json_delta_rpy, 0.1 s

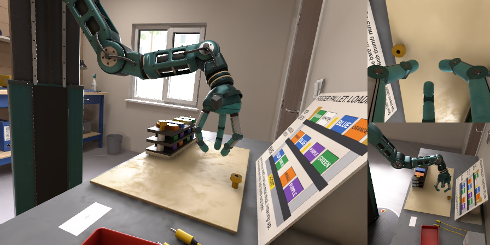R 531 248 95, -1 -1 -100, -100 8 1, 38, tips 0 -27 152, 24 14 152, -24 14 153. Base. Camera 799 -158 235, -69 71 -17, 70 70 10

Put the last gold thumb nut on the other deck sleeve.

{"arm": {"position": {"x": 16.3, "y": 2.4, "z": -6.9}, "rotation": {"roll": -0.2, "pitch": 0.1, "yaw": 1.9}}}
